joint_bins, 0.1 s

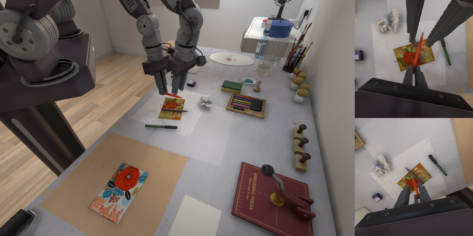R joints 7 45 95 13 47 -137, 444 -193 121, -10 19 -98, -86 -50 -1, 27. L joints -40 52 94 8 25 -27, 401 -122 78, 8 -15 -98, -87 -50 0, 9. Torso joints 655. Camera 257 -728 482, 24 70 -68, 94 -34 -2

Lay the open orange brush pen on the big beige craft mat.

125 130 133 131 120 128 64 128 128 128 128 128 128 0 128
